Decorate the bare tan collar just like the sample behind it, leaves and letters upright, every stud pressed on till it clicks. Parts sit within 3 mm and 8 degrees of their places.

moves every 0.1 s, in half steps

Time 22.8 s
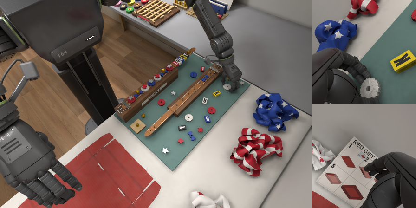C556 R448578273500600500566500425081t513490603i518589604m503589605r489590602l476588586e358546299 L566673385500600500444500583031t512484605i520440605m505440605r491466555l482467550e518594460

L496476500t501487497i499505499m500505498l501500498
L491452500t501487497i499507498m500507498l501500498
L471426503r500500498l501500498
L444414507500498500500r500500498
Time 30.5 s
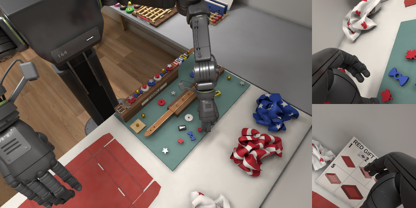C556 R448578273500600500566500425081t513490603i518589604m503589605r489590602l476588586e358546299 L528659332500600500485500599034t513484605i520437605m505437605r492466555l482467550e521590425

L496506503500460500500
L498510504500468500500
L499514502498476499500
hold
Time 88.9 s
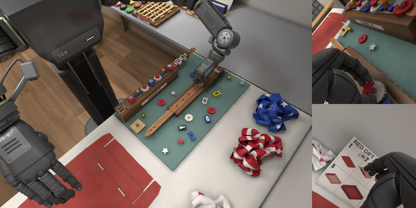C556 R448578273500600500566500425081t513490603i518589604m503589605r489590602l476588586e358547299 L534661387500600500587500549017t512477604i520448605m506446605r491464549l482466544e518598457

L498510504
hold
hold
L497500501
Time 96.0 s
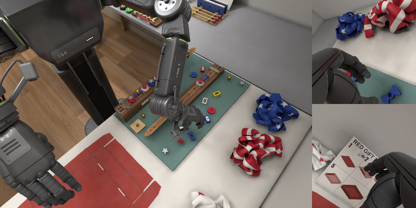C556 R448579272500600500566500425081t513490603i518589604m503589605r489590602l476588586e358546299 L518659328500600501404500472030t512482604i520439606m506439606r492466555l482467550e503577386

L495522488498482499500
L496516498
hold
hold
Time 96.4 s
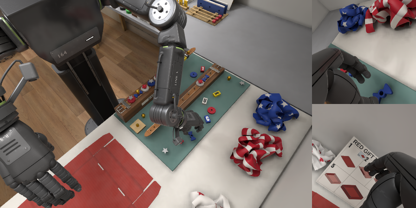C556 R448579272500600500566500425081t513490603i518589604m503589605r489590602l476588586e358546299 L517662326500600500407500464030t512482604i520439606m506439606r492466555l482467550e500580383

hold
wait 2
L501498503
L503500504
hold
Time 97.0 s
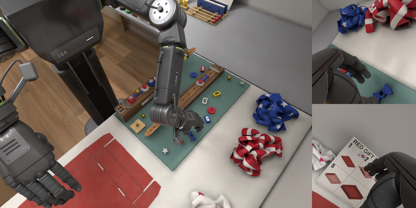C556 R448579272500600500566500425081t513490603i518589604m503589605r489590602l476588586e358546299 L517662326500600500407500465030t512482604i520439606m506439606r492466555l482467550e500580383

hold
hold
L500514504
L502532505
L502546505
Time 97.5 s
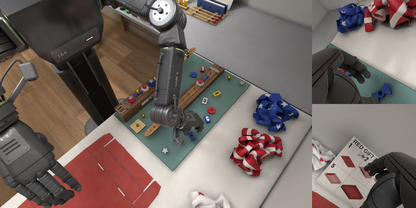C556 R448578272500600500566500425081t513490603i518589604m503589605r489590602l476588586e358546299 L518664326500600500407500465030t512482604i520439606m506439606r492466555l482467550e500582383

L502550505
L501542503
L501532503
L500518504500498500500
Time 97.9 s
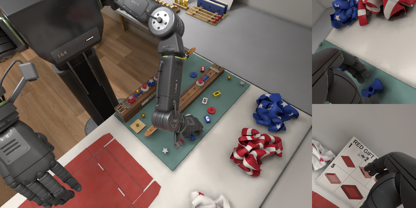C556 R448579272500600500566500425081t513490603i518589604m503589605r489590602l476588586e358546299 L518672326500600500407500465030t512482604i520439606m506439606r492466555l482467550e498588382

L500508504
hold
hold
hold
Lt500497500i500504500m500503500
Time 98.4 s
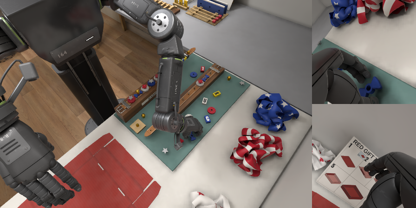C556 R448579272500600500566500425081t513490603i518589604m503589605r489590602l476588586e358546299 L518673326500600500407500464030t512482604i520439606m506439605r492466555l482467550e498589382

Lt500495500i500506500m500506500
Li500506500
Lt500495500i500506500m500506500
Lt500496500i500506500m500506500
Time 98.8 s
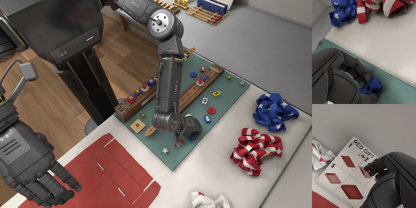C556 R448579272500600500566500425081t513490603i518589604m503589605r489590602l476588586e358546299 L518673326500600500407500464017t512476604i520446606m506446606r492466555l482467550e498589382

Lt500496500i500506500m500506500
Lt500496500i500507500m500506500
Lt500496500i500507500m500506500
Lt500498499i499503499m500502499
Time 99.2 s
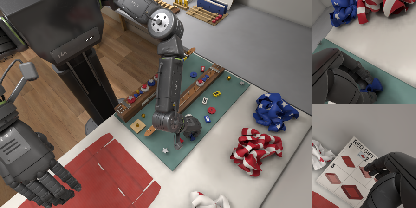C556 R448578272500600500566500425081t513490603i518589604m503589605r489590602l476588586e358546299 L518673326500600500407500464011t512475605i521451607m506451606r492466555l482467550e498588382

L498488504500502500500t501492498i499503498m499503498l500500499
L498468504t502487496i499504497m499504497r500500497l500500498e506472506
L500444513500510500500t502486496i499505498l501500498e521448516
Re505502498 L498428526500522500500t501486496i499507498m500506498l501500498e535428532
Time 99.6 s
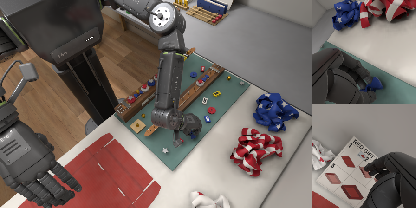C556 R448579272500600500566500425081t513490603i518589604m503589605r489590602l476588586e358546299 L518667327501600500406501467009t512473604i520451606m505452605r492466553l482467548e500584383

L496430541500534500500t501487496r500500498l501500498e546426549
L496444550500540500500m500506497r500500498e545430556
L496462554500544500500m499506497r500500498l500500498
L494474554501546503500
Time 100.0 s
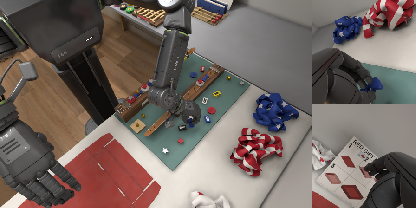C556 R448578273500600500566500425081t513490603i518589604m503589605r489590602l476588586e358546299 L517658335501600500401501490008t512473604i520452606m506452605r492466551l482467546e507572392

L494482554501546503500t502488496r500500498l500500498
L494488554502544501500
L494492554500544500500
L493496553502544501500r500499498l500499499e534494568
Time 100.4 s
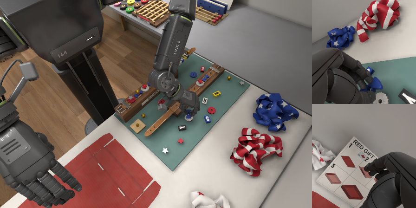C556 R448579272500600500566500425081t513490603i518589604m503589605r489590602l476588586e358546299 L516657344501600500401501517008t512473604i520452606m505452605r492466549l482467545e513566402

L493498553502546501500e537508576
L494500554502546501500e536516582
L494502554500546500500e535520591
L494502554499544502500t503488496r499499499l500499499e530524593
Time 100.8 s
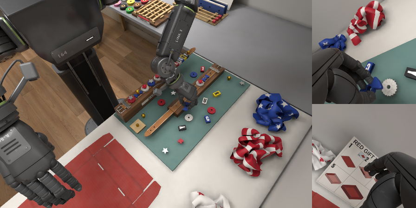C556 R448579273500600500566500425081t513490603i518589604m503589605r489590602l476588586e358547299 L515657352501600500410500543008t512473604i520452606m505452605r492465548l482466544e519568416

L493502553499544502500e525530595
L493504553499544502500e519532596
L493506551500544500500e515530596
L494508549500542500500e509528593
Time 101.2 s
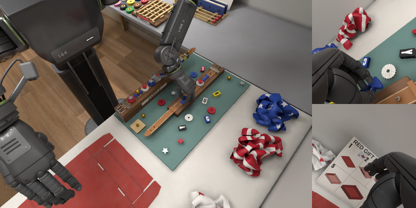C556 R448578273500600500566500425081t513490603i518589604m503589605r489590602l476588586e358547299 L514658361500600500424500565008t513473604i520452606m505452605r491464547l482465543e522573433

L495514543500536500500e504528577
L497518532500528500500t501489497i498506498m500504498e501526557
L498518521500518500500t501491498r500499500e500520534
Li499505498e500516518
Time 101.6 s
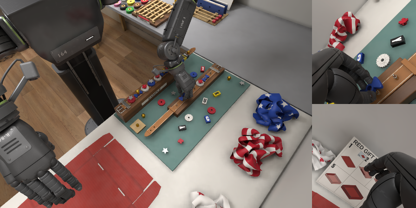C556 R448578273500600500566500425081t513490603i518589604m503589605r489590602l476588586e358546299 L513660366500600500435500576008t513473604i519452606m506452605r491464547l482465543e523577444

L497504505
Lm499503499
hold
hold
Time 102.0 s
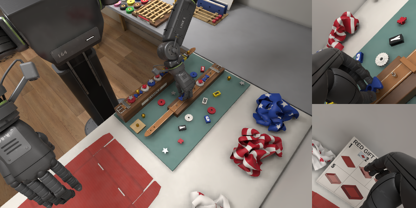C556 R448578273500600500566500425081t513490603i518589604m503589605r489590602l476588586e358546299 L513661366500600500435500576009t513474605i520452605m505452605r491464547l482465543e522578445

hold
hold
L498500499
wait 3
L500506500
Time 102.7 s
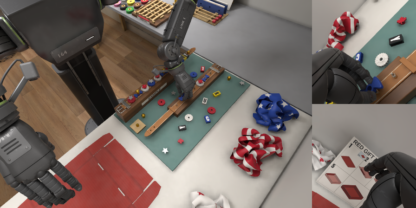C556 R448578273500600500566500425081t513490603i518589604m503589605r489590602l476588586e358546299 L513661366500600500435500576009t513474605i520452605m505452605r491464547l482465543e523579445

L500516500500502500500
L500524500e499522497
L500526500e500528500
L499520502t500491497e499522497
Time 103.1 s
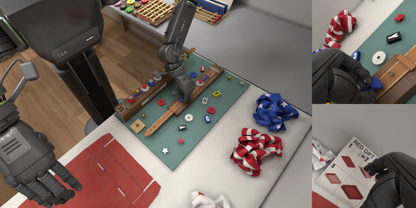C556 R448579273500600500566500425081t513490603i518589604m503589605r489590602l476588586e358547299 L513664366500600501436500577009t513474605i520452605m505452605r491464547l482465543e523581444

L499510502
hold
hold
hold
Lt501495499i500502499m500502499
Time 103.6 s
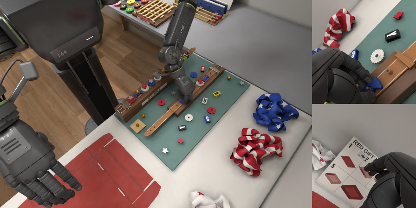C556 R448578273500600500566500425081t513490603i518589604m503589605r489590602l476588586e358546299 L513666366500600500436500577009t512473604i520452605m505452605r491464547l482465543e523583444

Lt501500500i500499500m500501500e500508504
Lt500501500m500499500
Lt500501500i500498500m500498500
Lt500502500i500498500m500497500
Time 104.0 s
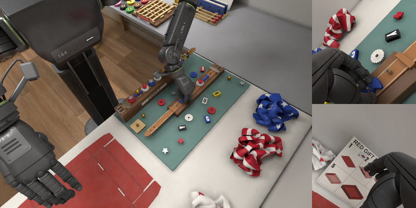C556 R448579273500600500566500425081t513490603i518589604m503589605r489590602l476588586e358547299 L513666366500600500436500577012t512476605i520451605m505451605r491464547l482465543e522584445

Lt500502500i500497500m500496500
Lt500507500i500489500m500489500r500502502l500501502
Lt500505500i500491500m500491500r500501502l501502503
Lt500503500i500494500m500494500r500502506l500502505
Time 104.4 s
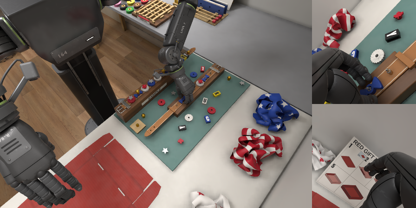C556 R448578273500600500566500425081t513490603i518589604m503589605r489590602l476588586e358547299 L513666366500600500436500577025t512481605i520442605m505442605r491465548l482466545e522584445

Lm500499500l500501502
L500486500r500501503l500500501
L499466497500504500500r500500502l501500501e499492511
L500454487500514500500r500500502l501500503
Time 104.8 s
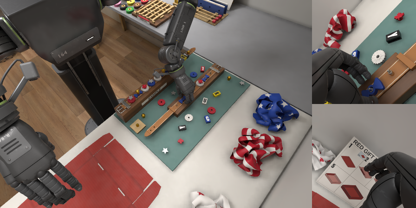C556 R448578273500600500566500425081t513490603i518589604m503589605r489590602l476588586e358547299 L514664366500600500436500577027t512481605i520441605m505441605r492466553l482467547e522583446

L503458472500528500500
L505472460500540500500r500500502
L507486452498546499500t501500500
L508494450498548499500e502492471
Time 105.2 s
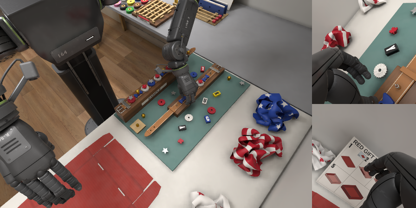C556 R448578273500600500566500425081t513490603i518589604m503589605r489590602l476588586e358547299 L514659360500600501453500588027t512481605i520441605m505441605r492466555l482467550e523580445

L508498450499548502500e501492464
L507500452499548502500e500490457
L507502452500546500500e499490450
L508508459498538499500e499498459
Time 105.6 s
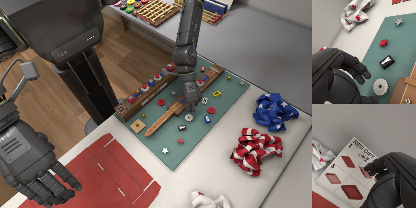C556 R448578273500600500566500425081t513490603i518589604m503589605r489590602l476588586e358547299 L516659351500600501479499598027t513481605i520441605m505441605r492466556l482467550e523578438

L506516467498528499500e500514466
L503520481498518499500e498524478
hold
hold
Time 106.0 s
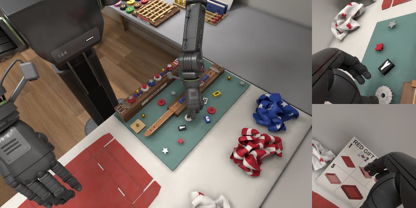C556 R448578273500600500566500425081t513490603i518589604m503589605r489590602l476588586e358546299 L517662347500600501493499600027t513481605i520441605m505441605r492466556l482467550e523580434

hold
hold
hold
L499516502t500505500i500494500m500495500
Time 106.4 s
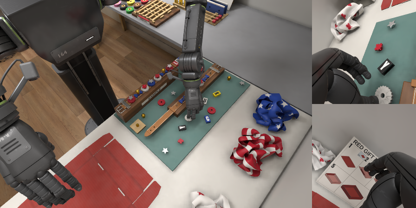C556 R448578273500600500566500425081t513490603i518589604m503589605r489590602l476588586e358546299 L517662347500600500493500600027t513481605i520441605m505441605r492466556l482467550e523581434

L501534503t500508500i500491500m500492500
L501548503m500492500
L498552504i500496500
L498544504
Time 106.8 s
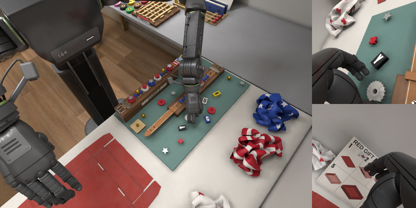C556 R448578273500600500566500425081t513490603i518589604m503589605r489590602l476588586e358546299 L517670347500600500493500600043t513489605i520432605m505432605r492466556l482467550e523585433

L498532504
L499518502
hold
hold
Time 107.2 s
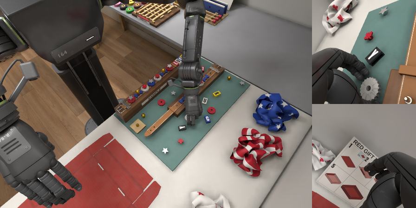C556 R448578273500600500566500425081t513490603i518589604m503589605r489590602l476588586e358546299 L517673347500600500493500600043t513489605i520432605m505432605r492466556l482467550e522588432

hold
Lt500494500i500505500m500505500
hold
Lt500494500i500505500m500505500
Lt500495500i500506500m500505500
Lt500496500i500506500m500505500
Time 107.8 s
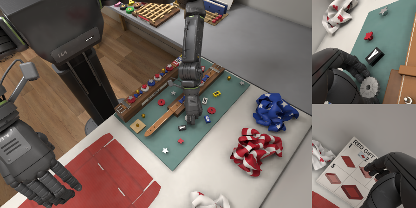C556 R448578273500600500566500425081t513490603i518589604m503589605r489590602l476588586e358546299 L517673347500600500493500600032t513483605i520438606m505438605r492466556l482467550e522588432

Lt500496500i500506500m500505500
Lt500497499i500502499m500501499
Lt500492498i499503499m500502499r500500499l500500499
Lt501487497i499505498m500504498r500500497l500500498
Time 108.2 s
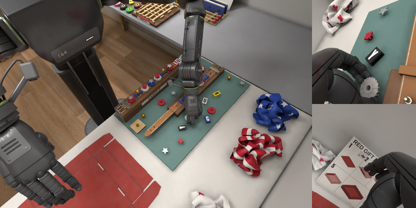C556 R448579273500600500566500425081t513490603i518589604m503589605r489590602l476588586e358546299 L517673347500600500493500600030t513482604i520440605m505439605r492466555l482467550e522588432

Lt501487497m500505498
L499496502i499507499m500506499l501500498
L499478502m500506499r500500498l501499498
L499456506500498500500r500500498
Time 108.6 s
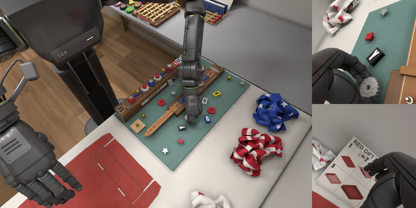C556 R448579273500600500566500425081t513490603i518589604m503589605r489590602l476588586e358546299 L518672347500600500493500600029t513481604i520440605m505440605r492466552l482467547e522587432

L500430521500492500500m500506498r500500498l500500498e505460537
L503416542500484500500e504458561
L506428571500474500500r500500498l500500498e501468589
L509450595500466500500
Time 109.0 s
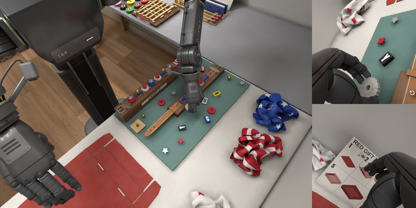C556 R448578273500600500566500425081t513490603i518589604m503589605r489590602l476588586e358547299 L518659355501600500483500599029t513482604i520440605m505440605r492466550l482467545e523581442

L511480608500462500500
L511498603500462500500r500499498l500499498
L509514582502470501500
L505520555502480501500
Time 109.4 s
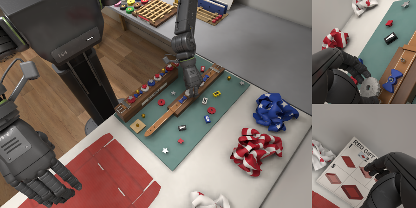C556 R448578273500600500566500425081t513490603i518589604m503589605r489590602l476588586e358547299 L520659371501600500463500593029t513482604i520440605m505440605r492465548l482465543e520583459

L500518530502490501500
Lr500499499l500499500
L497502505500498500500
L499500502
hold
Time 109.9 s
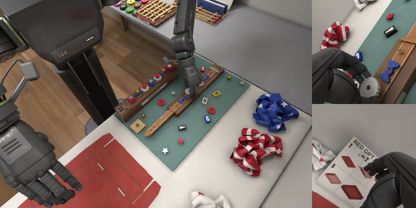C556 R448578273500600500566500425081t513490603i518589604m503589605r489590602l476588586e358547299 L520661373500600500460500592029t513482604i520440605m505440605r492464547l482465543e519584462

hold
L497506501
L496516503
L496524503
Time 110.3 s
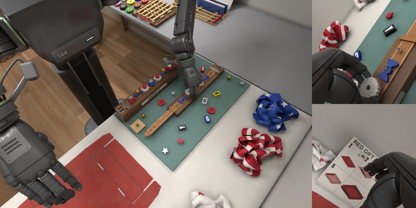C556 R448578273500600500566500425081t513490603i518589604m503589605r489590602l476588586e358547299 L520663373500600500460500592029t513482604i520440605m505440605r492464547l482465543e519584462

L496526503
L497520501
hold
hold
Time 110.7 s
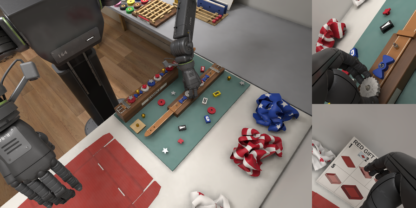C556 R448578273500600500566500425081t513490603i518589604m503589605r489590602l476588586e358547299 L520666373500600500460500592029t513482604i520440605m505440605r492464547l482465543e519586461

hold
Lt501491499i499505499m500504499
L499498502t500497500i500502500m500501500
Lt500501500i500499500m500499500
Lt500501500i500498500
